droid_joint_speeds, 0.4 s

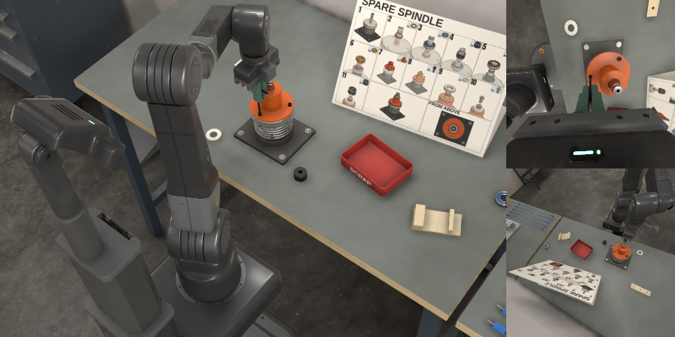R joints -28 12 95 1 72 118, 418 122 192, 0 1 -100, 100 1 0, 4. Torso joints 421. Base. Camera -405 -671 1349, 43 45 -78, 64 -77 -9

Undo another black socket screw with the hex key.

[-0.01, 0.03, -0.04, -0.01, 0.04, -2.19, 1.00, 0.000, 0.000, 0.000, 0.000]
